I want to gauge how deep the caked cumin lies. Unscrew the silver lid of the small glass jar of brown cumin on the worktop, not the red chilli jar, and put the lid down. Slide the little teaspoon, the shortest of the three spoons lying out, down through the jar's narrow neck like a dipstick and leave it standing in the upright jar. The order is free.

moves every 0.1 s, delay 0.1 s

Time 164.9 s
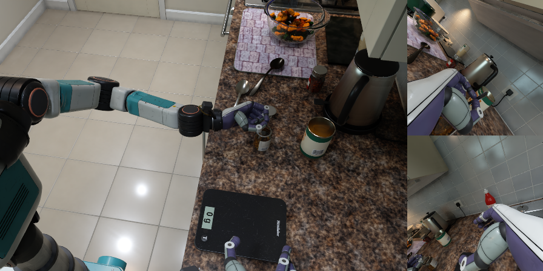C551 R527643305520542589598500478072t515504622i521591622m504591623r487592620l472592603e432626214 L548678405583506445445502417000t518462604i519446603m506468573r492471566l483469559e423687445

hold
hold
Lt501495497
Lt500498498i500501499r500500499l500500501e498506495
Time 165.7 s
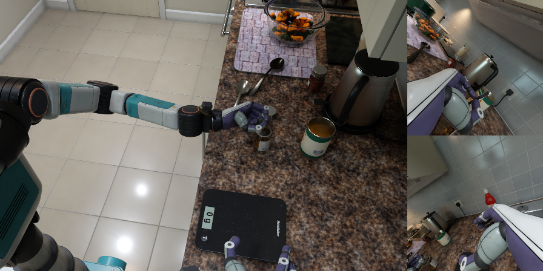C551 R527643305520542589598500478072t515504622i521591622m504591623r487592620l472592603e432626214 L548679405583506445445502417000t518462604i519445603m506468573r492471567l483469559e422690443

L500499500t500506500i499493501m500498507r499499504l500501505e499506494
L499499501t500509501i499490501m500499506r499499506l499499508e498507493
L495498503t499510500i498489501m500499504r499498505l500499506e494504498
L490496506t499511502i499489501m500499503r500499503l500499504e490501502
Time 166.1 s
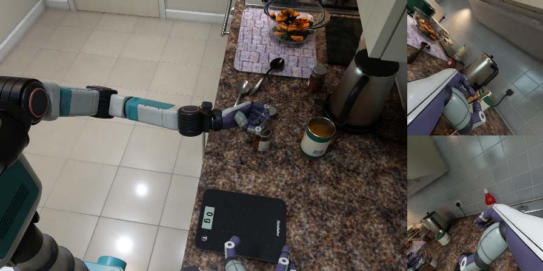C551 R527643305520542589598500478072t515504622i521591622m504591623r487592620l472592603e432626214 L548678406583506445445502417003t518469604i518437604m507466579r492470572l482470564e421692441

L484493510t498511503i498489501m500499503r500499503l500499502e484499505
L479489513t498511503i498489500m500499503l500499502
L473482512t499509502i499491501m500499503r500500502l500499502
L467475511t499504500i499495501m500498505r500500502l500499502e472490513
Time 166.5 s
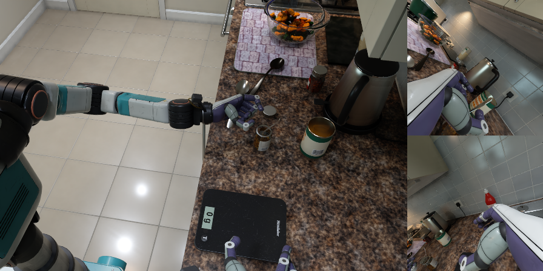C551 R527643305520542589598500478072t515504622i521591622m504591623r487592620l472592603e432626214 L540675410583506445445502417024t516483607i516423605m507465582r492469576l482468567e414692443

L463470510t500500499l500499502e469488513
L462468509l500499503e470482516
L470473506t500499500e476483514
L479481504e483488509
